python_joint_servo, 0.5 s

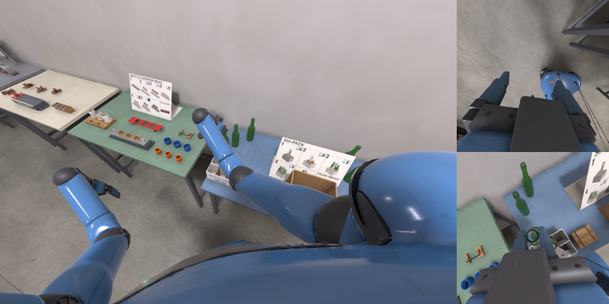R joints -17 39 71 -36 -97 66, 697 -166 373, 32 -51 -80, -85 -53 0, 28. L joints 31 27 78 0 -105 -31, 521 481 253, 0 0 -100, 0 -100 0, 94. Torso joints 831. Base. Head -16 54. Camera 102 -21 988, 57 -17 -80, -28 -96 0
right.servo_j([-0.293, 0.686, 1.232, -0.629, -1.696, 1.152])
right.gripper.move(0.028)
left.servo_j([0.541, 0.471, 1.366, -0.001, -1.837, -0.542])
left.gripper.move(0.094)
torso.move(0.831)
base.move(0.000, 0.000, 0.000)
head.move(-0.285, 0.935)

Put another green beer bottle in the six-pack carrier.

right.servo_j([-0.405, 0.682, 1.141, -0.639, -1.669, 1.283])
right.gripper.move(0.000)
